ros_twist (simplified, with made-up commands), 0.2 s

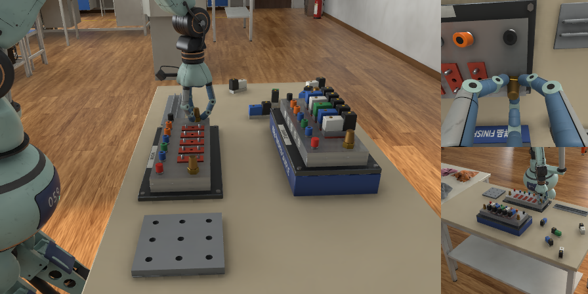R 397 231 883, 0 0 -100, 59 81 0, 19, tips 0 -18 146, 13 7 147, -16 9 147. Base. Camera 381 -812 1294, 7 89 -44, 100 -9 -2

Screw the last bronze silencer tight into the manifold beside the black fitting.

twist: {linear: {x: 0.005, y: 0.001, z: 0.000}, angular: {x: 0.00, y: 0.00, z: -0.04}}
gripper: {position: 0.002}
thumb: {thumb_x: 0.000, thumb_y: 0.030, thumb_z: -0.013}
index: {index_x: -0.035, index_y: -0.020, index_z: -0.020}
middle: {middle_x: 0.040, middle_y: -0.022, middle_z: -0.021}
cmd_vel: {linear: {x: 0.000, y: 0.000}, angular: {z: 0.00}}
